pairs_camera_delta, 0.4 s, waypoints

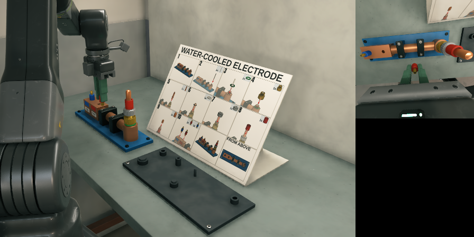R -235 -68 1146, 0 91 41, 63 32 -71, 17. Base. Camera 555, 0 -91 -42

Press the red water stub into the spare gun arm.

position x=-28 y=-23 z=+83 rotation rx=+0.4 ry=+0.0 rz=+0.1 grip=-17 | base forward=+0 left=+0 turn_left=+0.0
